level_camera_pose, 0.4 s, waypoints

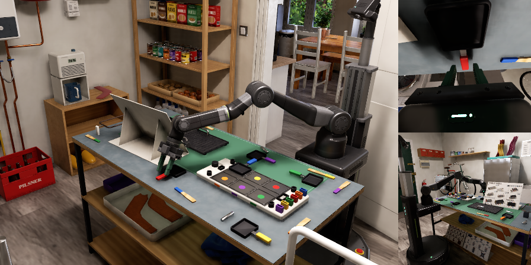R -154 835 1469, -34 87 -36, 72 0 -69, 40. Base. Camera 875, 0 40 92, 100 -1 0
R461709617466587464572500431040 B500500500

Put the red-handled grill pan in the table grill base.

R462714617
